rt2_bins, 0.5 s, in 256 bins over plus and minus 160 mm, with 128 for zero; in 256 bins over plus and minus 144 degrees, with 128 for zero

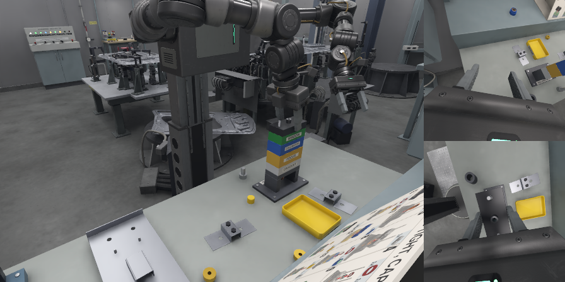R 532 -71 229, 1 26 -96, 100 -3 0, 52. L 582 235 218, 62 -36 -70, -50 -86 0, 66. Base. Camera 953 -681 528, -71 54 -45, 61 79 -2

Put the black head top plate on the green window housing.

0 128 128 127 128 128 128 102 128 128 128 128 128 128 102 128 128 128
